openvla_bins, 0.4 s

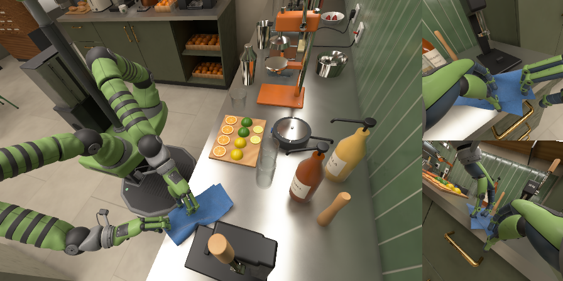R -169 307 698, 71 33 63, 69 -52 -51, 35, tips 15 16 147, 23 66 144, 6 66 143. L -97 239 714, 12 83 54, -78 -25 57, 35, tips 15 -16 146, 23 -66 144, 6 -66 144. Camera 707, -14 -62 -77

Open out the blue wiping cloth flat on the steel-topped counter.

131 126 126 128 128 128 60 128 130 128 128 127 128 129 126 128 128 128 128 128 128 128 77 128 128 128 128 128 128 128 128 128
